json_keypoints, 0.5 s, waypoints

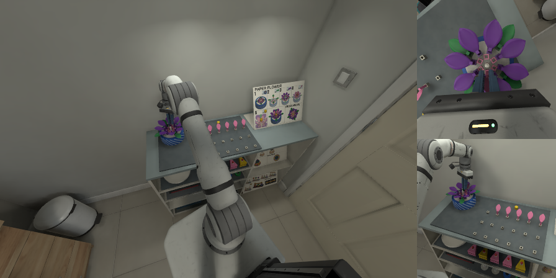R 717 -38 131, -17 15 -97, 67 74 -1, 10. Camera -8 109 724, 58 -35 -73, -51 -86 0
{"arm": {"points": [737.4, -55.7, 248.0, 706.8, -48.9, 131.3, 726.8, -26.9, 131.1]}}

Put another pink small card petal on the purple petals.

{"arm": {"points": [691.8, -132.5, 268.5, 658.2, -133.3, 151.7, 678.8, -101.6, 151.7]}}
